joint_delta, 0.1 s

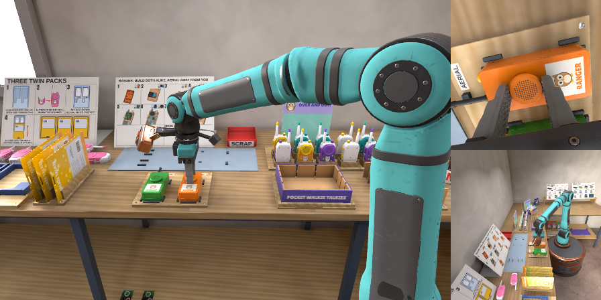R joints -104 3 108 0 70 -42, -91 589 53, 0 0 -100, -56 -83 0, 36. Base. Camera -413 -143 523, 47 77 -43, 85 -53 -2

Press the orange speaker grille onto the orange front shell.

R500499497501504500491 B500500500
